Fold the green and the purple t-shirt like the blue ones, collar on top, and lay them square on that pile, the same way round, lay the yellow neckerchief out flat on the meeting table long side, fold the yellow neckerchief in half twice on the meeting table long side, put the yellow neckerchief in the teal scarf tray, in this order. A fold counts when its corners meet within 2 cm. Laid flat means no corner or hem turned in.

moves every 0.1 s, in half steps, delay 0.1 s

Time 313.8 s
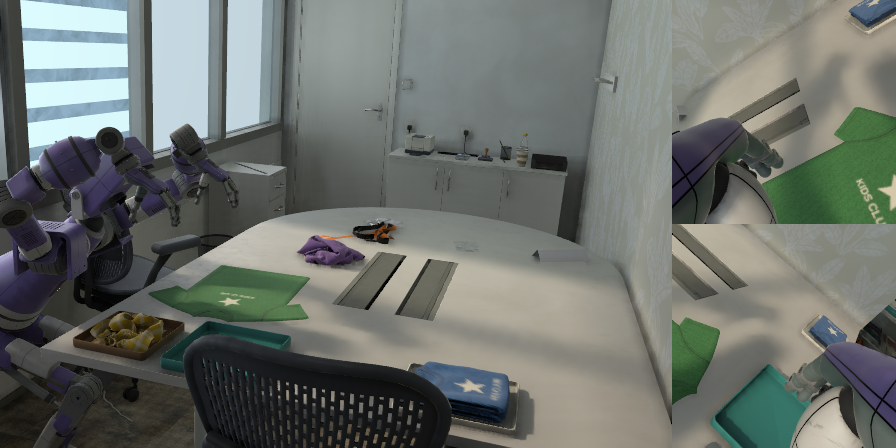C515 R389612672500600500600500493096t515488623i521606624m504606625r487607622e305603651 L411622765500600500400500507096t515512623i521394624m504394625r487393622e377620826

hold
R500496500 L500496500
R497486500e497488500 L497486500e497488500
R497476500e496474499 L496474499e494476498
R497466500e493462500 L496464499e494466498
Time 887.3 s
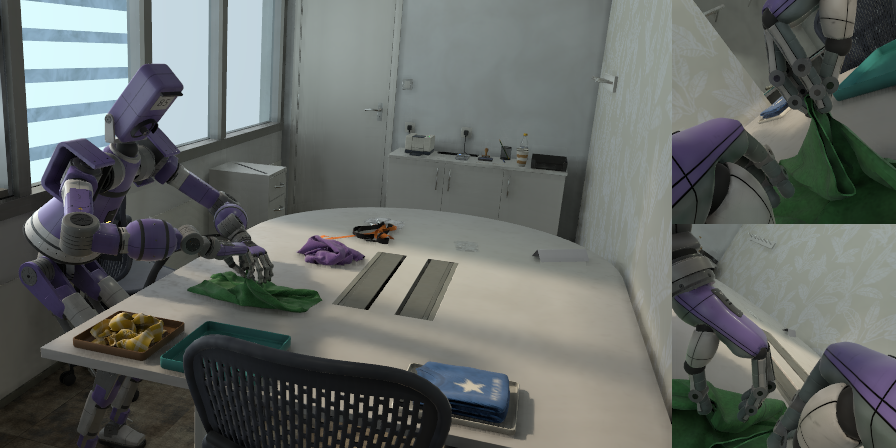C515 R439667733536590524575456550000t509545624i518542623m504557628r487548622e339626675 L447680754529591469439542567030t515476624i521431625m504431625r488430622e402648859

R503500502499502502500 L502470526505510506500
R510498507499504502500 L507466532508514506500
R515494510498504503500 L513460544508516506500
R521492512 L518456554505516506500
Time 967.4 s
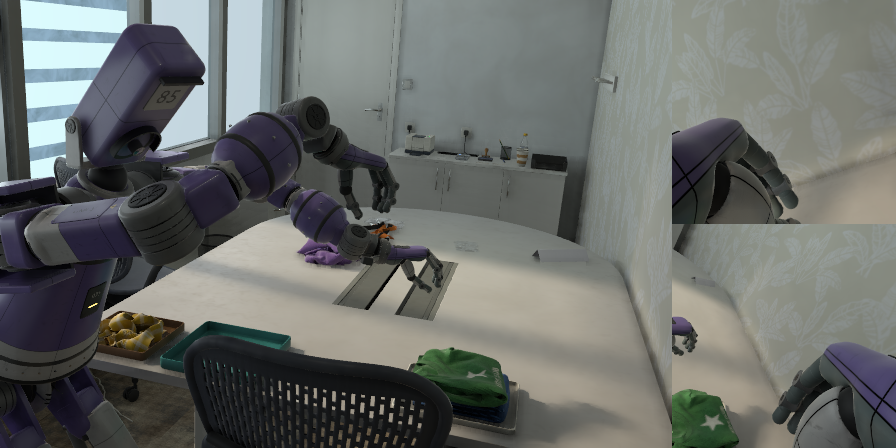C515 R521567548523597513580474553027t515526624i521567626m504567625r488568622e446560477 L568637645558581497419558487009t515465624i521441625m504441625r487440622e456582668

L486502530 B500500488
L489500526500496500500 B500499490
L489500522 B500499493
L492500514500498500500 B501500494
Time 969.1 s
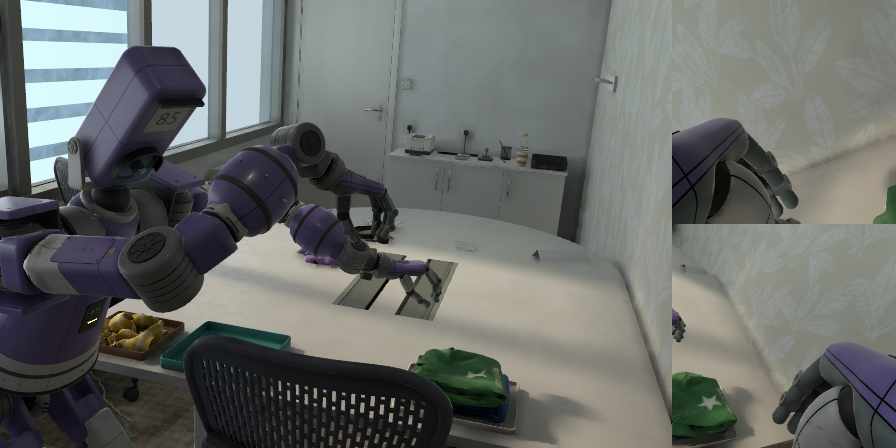C515 R520579540522597512583475549027t515526624i521567626m504567625r488568622e447577476 L568648646557582497418556487009t515465624i521441625m504441625r487440622e456591667

R500544500e513564506 L501542498e500544500
R499538502e511558508 L501538498e500542500
R497540500e513562509 L500542500e500542500
R500532500498500499500e514556512 L502532501500500497500e499536502
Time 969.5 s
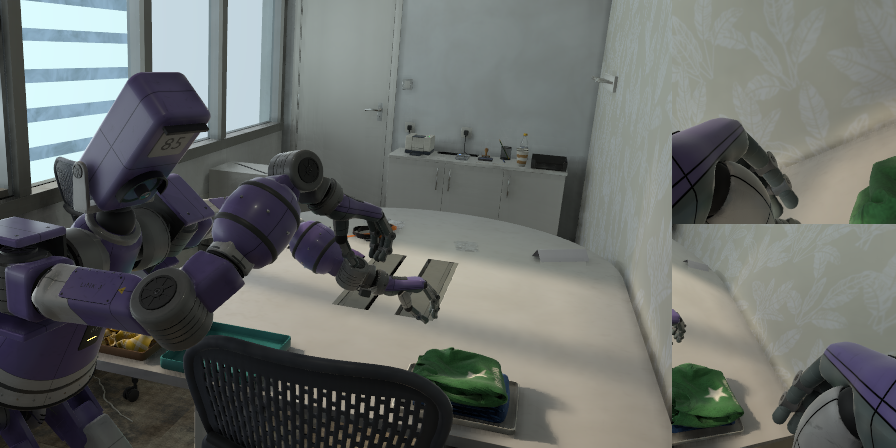C515 R520589540522597512583475549027t515526624i521567626m504567625r488568622e450592477 L568658645557582497419556487009t515465624i521441625m504441625r487440622e456602667

R499522502e512546514 L500522500e499528502
Re508526513
hold
R500502500500500500500
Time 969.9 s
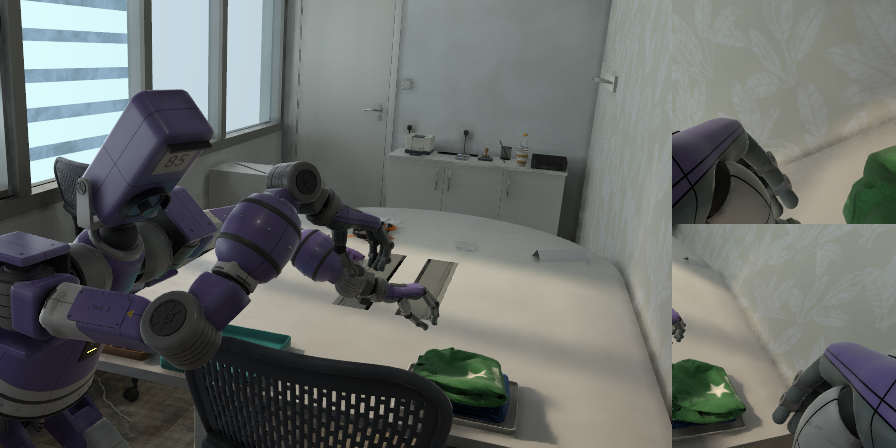C515 R520592540523597512583474549027t515526624i521567626m504567625r488568622e453602480 L568661646558581497419558487009t515465624i521441625m504441625r487440622e456607668

hold
hold
Li500498501
Lt517496500i501489502m500493503r500498500
R500500500 Lt539477490i503455498m499467506r499488503
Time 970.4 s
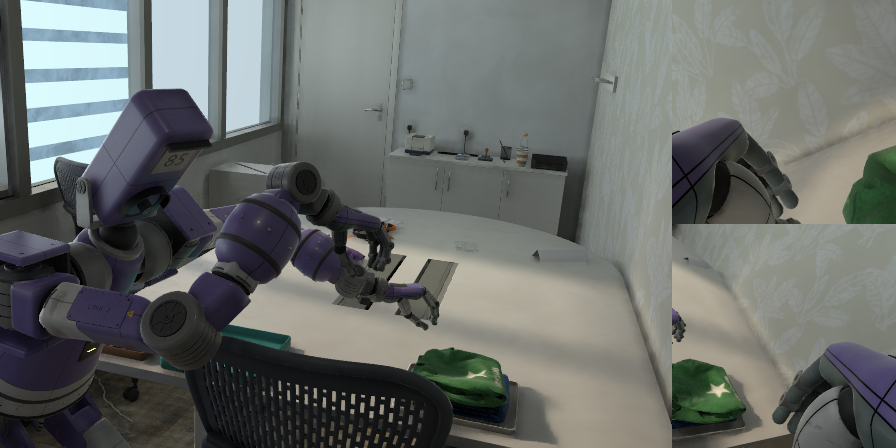C515 R520592540523597512583474549027t515526624i521567626m504567625r488568622e453602480 L568662645558581497419557487009t515465624i521441625m504441625r487440622e456607668

Lt546460475i504435485m499433496r497456501
Lt530449461i505434470m500426480r496432487
Lt502453460i503463476m501448474r497436475
Lt489470474i501484486m501479485r498462476
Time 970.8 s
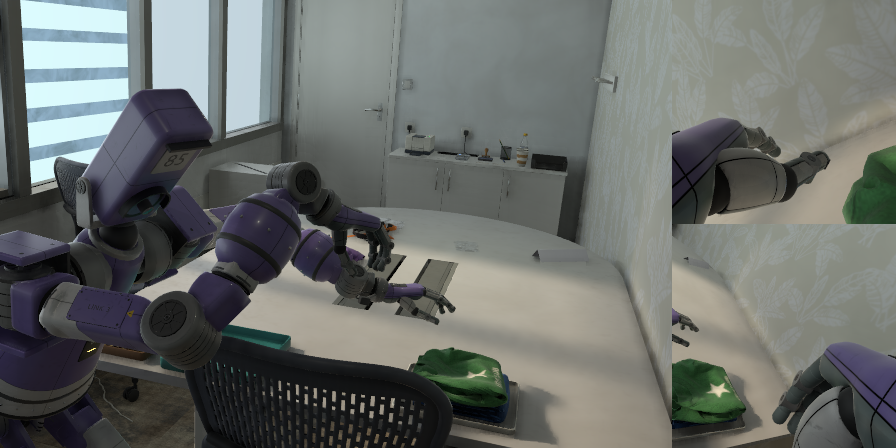C515 R520592540523597512583474549027t515526624i521567626m504567625r488568622e453602480 L568662645558581497419557487038t568427600i525373612m503373623r484394623e456607668

Lt489486489i500495494m501491491
Lt494495497m500494494r500495494
L500498500
L502494501493500503500
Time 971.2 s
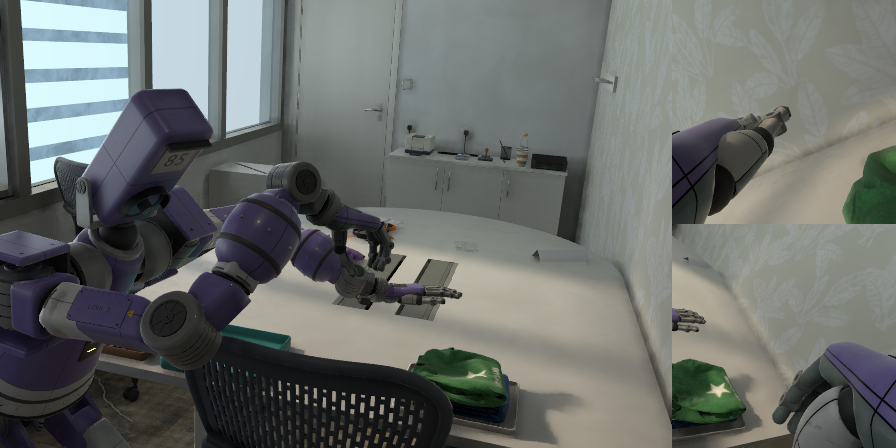C515 R520592540523597512583474549027t515526624i521567626m504567625r488568622e453602480 L568662645558581497419557487028t557397574i527357597m504349604r482356599e456607668

L502490501485500504500
L502486501478498507500t501500500
L503482500474498509500
L503482500471500509500
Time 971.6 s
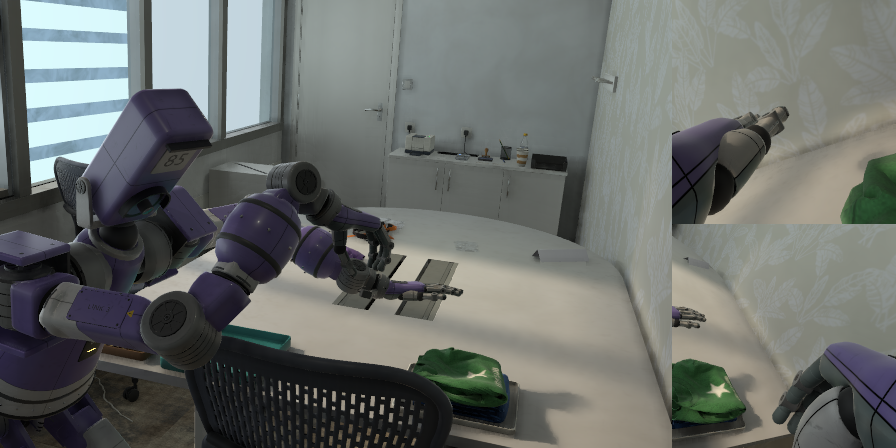C515 R520592540523597512583474549027t515526624i521567626m504567625r488568622e453602480 L568660645556582489417553481029t556396574i527357597m504347602r483355597e455606668

L503482500471500509500t497499500
L503484500471498509500t496499500
L504486498471498509500t498499500
L505488496471500509500t502501500
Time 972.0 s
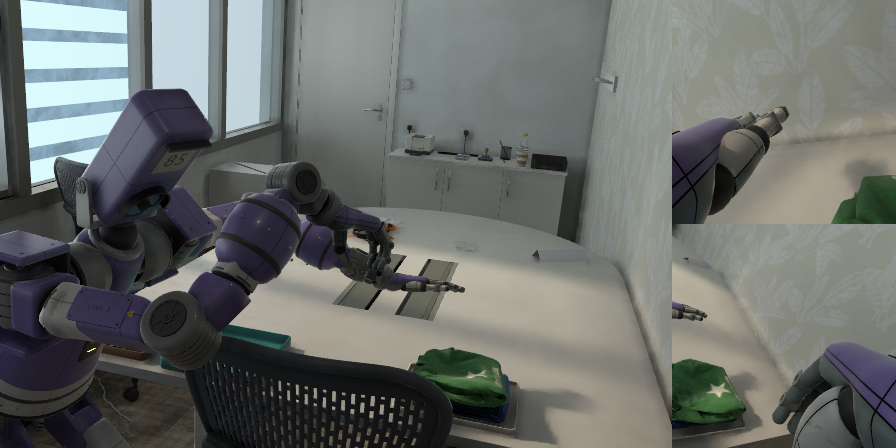C515 R520592540523597512583474549027t515526624i521567626m504567625r488568622e453602480 L569656644550582472414541470029t554396574i527357597m504347602r483355597e455605668

L507490497471500509500t502501500
L507492497471498509500
L505492496471498509500
L505494496471500509500
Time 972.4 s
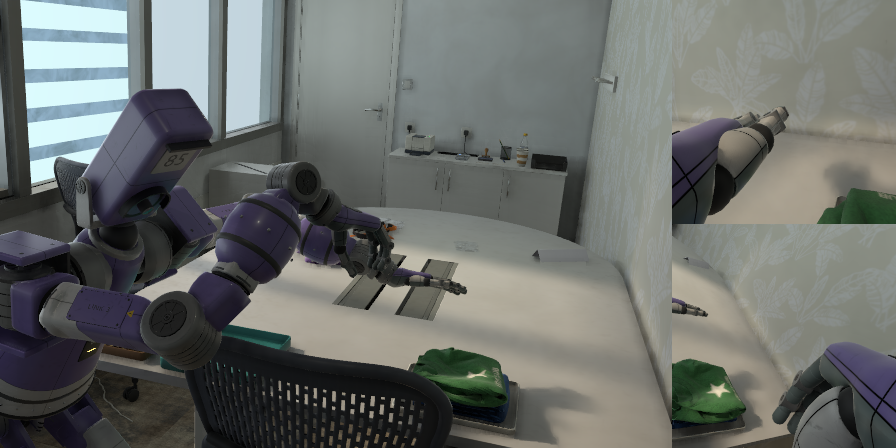C515 R520592540523597512583474549027t515526624i521567626m504567625r488568622e453602480 L570654643545578457412530463029t556396574i527357597m504347602r483355597e456605668

L506496495471500509500
L506496492471498509500
L506496492471498509500
L507498490470500511500
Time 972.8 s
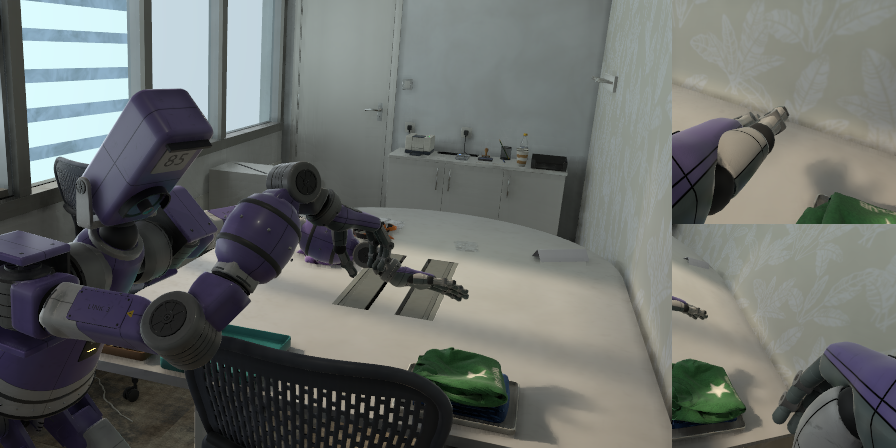C515 R520592540523597512583474549027t515526624i521567626m504567625r488568622e453602480 L571652641539569439411512457029t556396574i527357597m504347602r483355597e457607667

L507500490471500509500
L509500491471498509500
L509502491471498509500
L509502491471498509500
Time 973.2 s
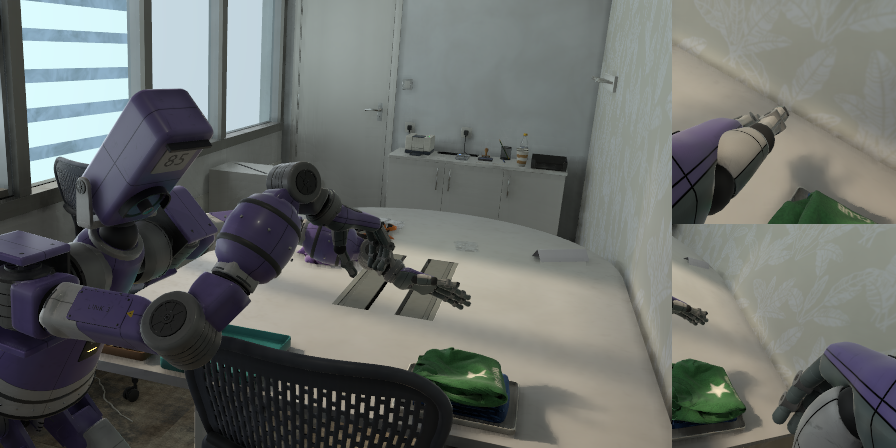C515 R520592540523597512583474549027t515526624i521567626m504567625r488568622e453602480 L572651639535559427411498455029t556396574i527357597m504347602r483355597e460610665

L507502490471500509500
L507502490471500509500
L510504490471498509500
L510504490471498509500
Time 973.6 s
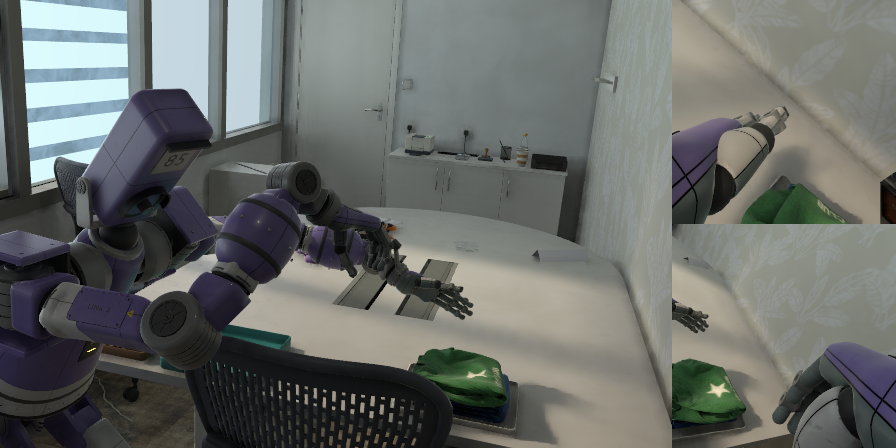C515 R520592540523597512583474549027t515526624i521567626m504567625r488568622e453602480 L574651636532544416412481457029t556396574i527357597m504347602r483355597e464614662

L510504490473498508500
L508504489475498507500
L509508487478500507500
L512522486486500500500e515542476
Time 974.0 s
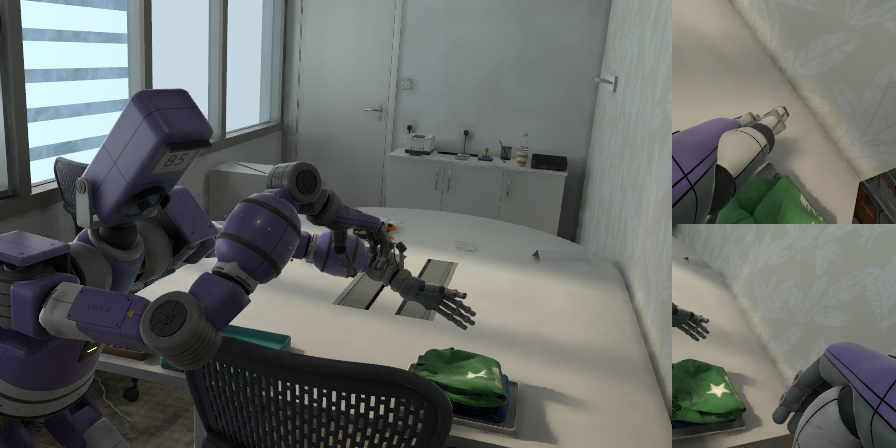C515 R520592540523597512583474549027t515526624i521567626m504567625r488568622e453602480 L576651633530525408414465462029t556396574i527357597m504347602r483355597e467618659

L516538484494502491500
L519558484500502490500
L522564483500500490500e536556439
L518562486499500492500e537548433
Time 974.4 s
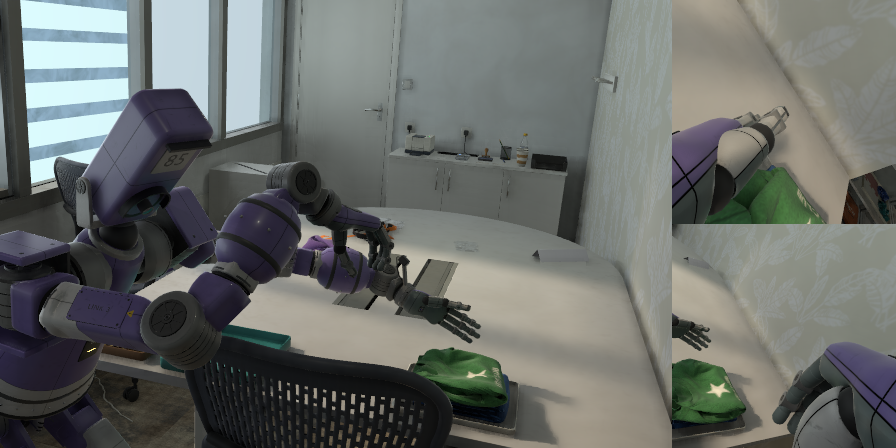C515 R520592540523597512583474549027t515526624i521567626m504567625r488568622e453602480 L579659630530518406412466466029t556396574i527357597m504347602r483355597e472628651

L511548488499500494500e536524442
L506522492e521506466
Le509500491
hold
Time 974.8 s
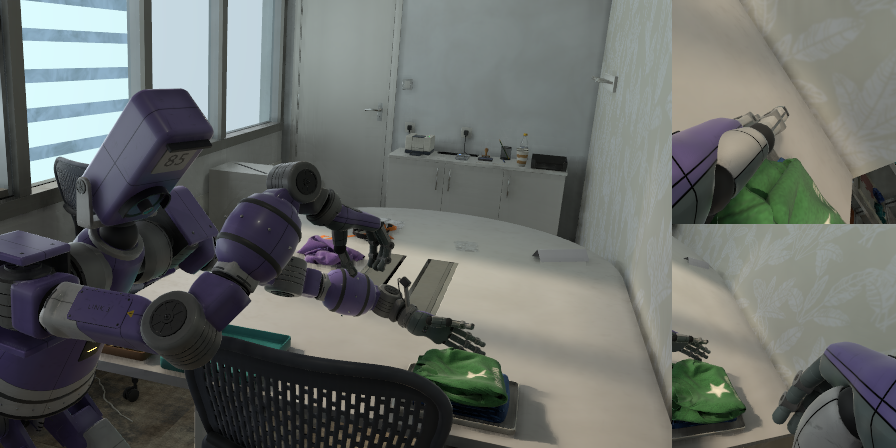C515 R520592540523597512583474549027t515526624i521567626m504567625r488568622e453602480 L582669627530516406411470466029t556396574i527357597m504347602r483355597e478635639

hold
L501500496
L498500489
L496500482
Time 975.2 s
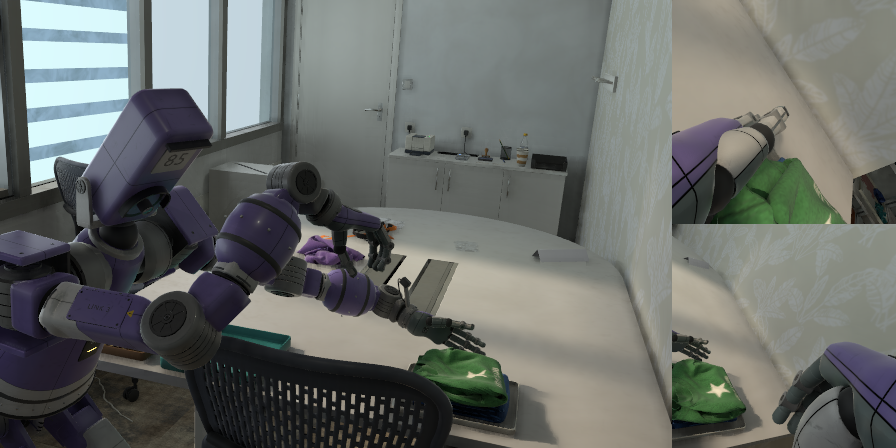C515 R520592540523597512583474549027t515526624i521567626m504567625r488568622e453602480 L582669627530516406411470466029t556396574i527357597m504347602r483355597e478635640

L496500478e480516515
L497500476e483516510
L496500475
L496498475
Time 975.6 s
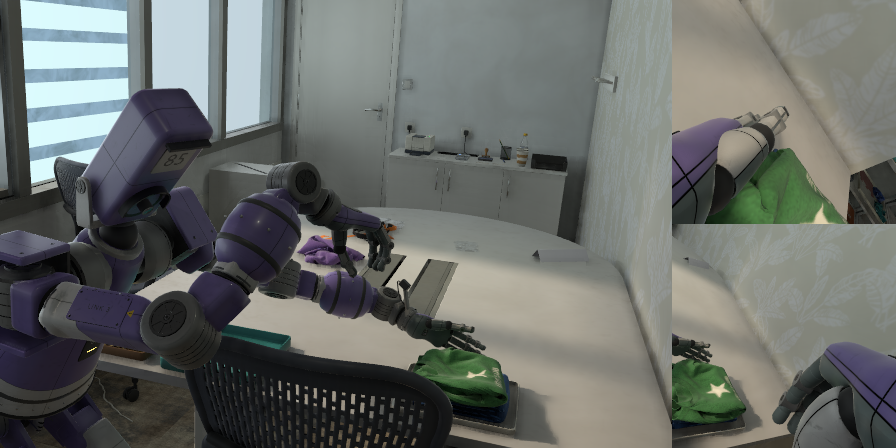C515 R520592540523597512583474549027t515526624i521567626m504567625r488568622e453602480 L581669622530516406411470466029t556396574i527357597m504347602r483355597e474638643

L496500475
L496502475
L496500475
L495500479
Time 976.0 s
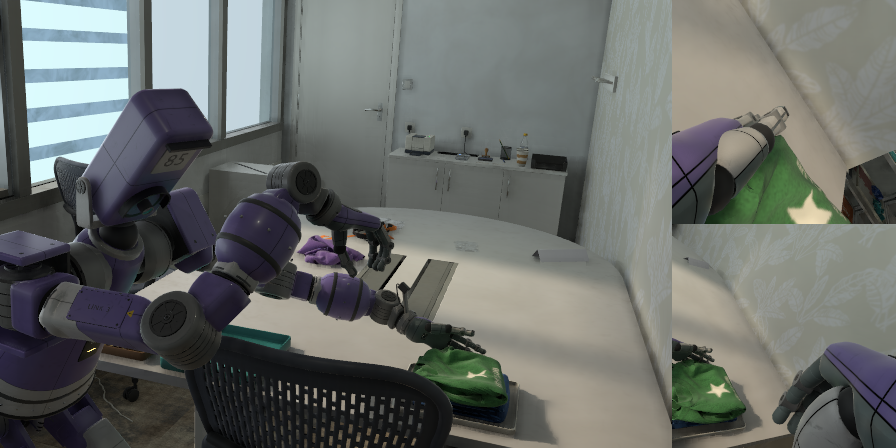C515 R520592540523597512583474549027t515526624i521567626m504567625r488568622e453602480 L580669617530516406411470466029t556396574i527357597m504347602r483355597e471639646

L494500484
L495500489
Lr499501501
L501500498
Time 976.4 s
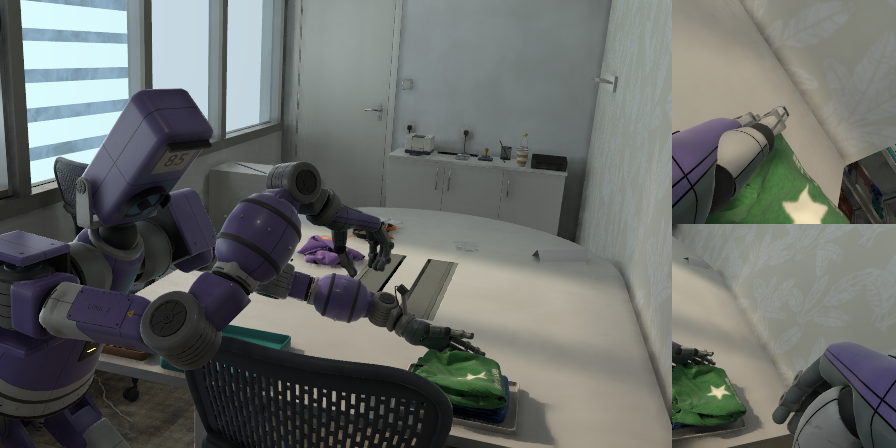C515 R520592540523597512583474549027t515526624i521567626m504567625r488568622e453602480 L579669613531516406411470466029t556396574i527357597m504347602r483355596e469639647

Lr500501502
Lr500501502
hold
Lr499500500
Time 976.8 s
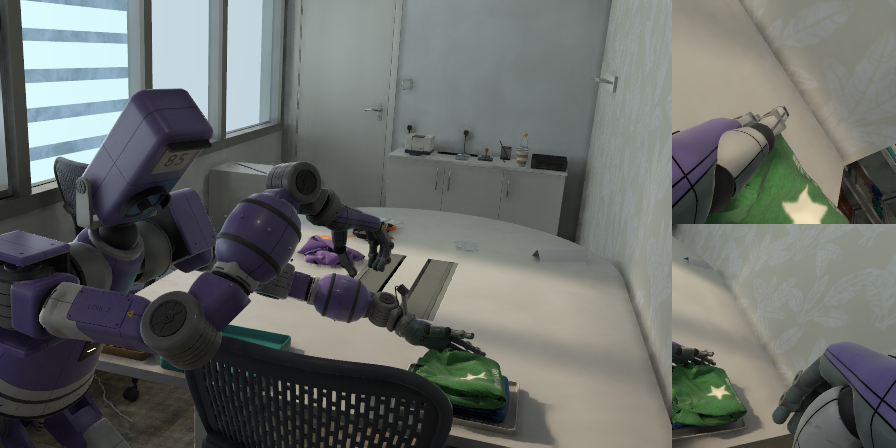C515 R520592540523597512583474549027t515526624i521567626m504567625r488568622e453602480 L579669613530516406411470466029t556396574i527357597m504347602r482355597e470639647

hold
L498496499
L498494496500500497500r500500499
L496492495499500494500
L496492492r501501501
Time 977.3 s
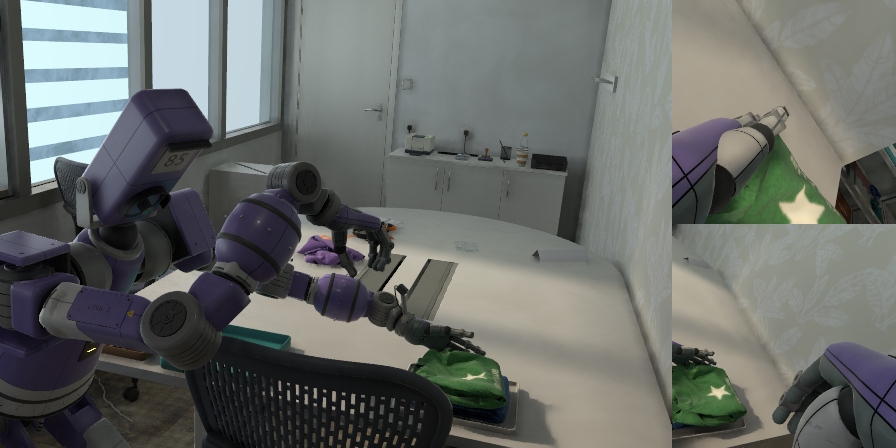C515 R520592540523597512583474549027t515526624i521567626m504567625r488568622e453602480 L579668613531516406410471466029t556396574i527357597m504347602r481354596e469639647

L496492488500500497500r501502502
L496494485
L498498486r501502502
L498498489r500502503
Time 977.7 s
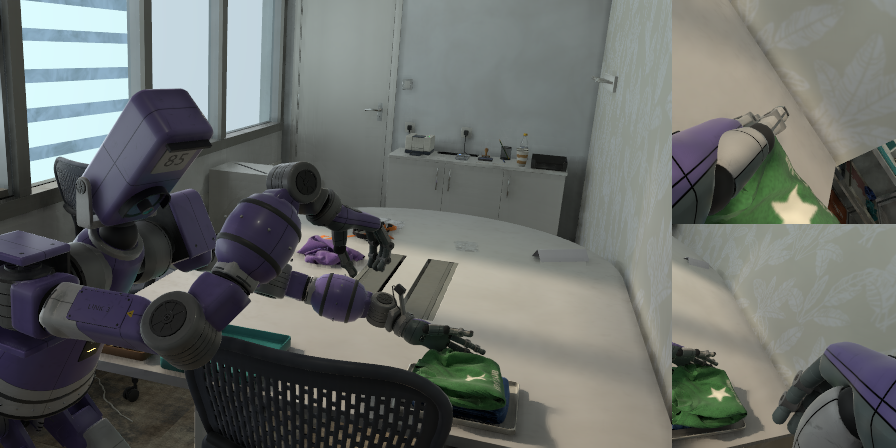C515 R520592540523597512583474549027t515526624i521567626m504567625r488568622e453602480 L578667610531515406410473466029t556396574i527357597m504347602r483356597e468639648

L499500492r500502503
Lr500501502
Lr499500500
Lr499500500
hold
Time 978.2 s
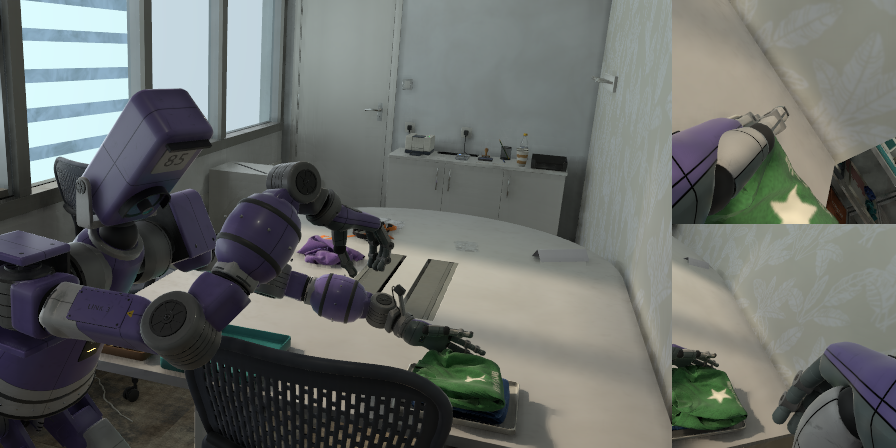C515 R520592540523597512583474549027t515526624i521567626m504567625r488568622e453602480 L578667609531515406410473466029t556396574i527357597m504347602r483355598e467640649

L500500500r499500500
L502500511
L506500526499502502500
L511494540500500503500
L513490548499500504500r500500499
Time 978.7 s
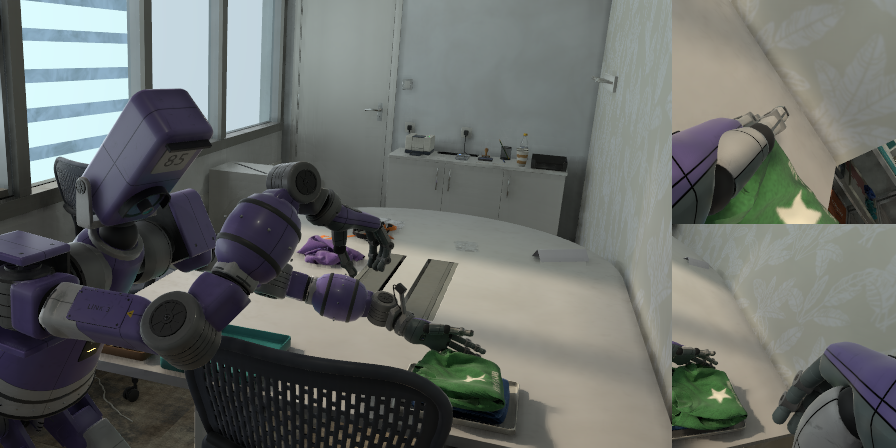C515 R520592540523597512583474549027t515526624i521567626m504567625r488568622e453602480 L579666613530515406410472467029t556396574i527357597m504347602r482355598e468639648

L509488546499500504500
L507488539502500504500
L504482532502500504500
L502476528501498506500
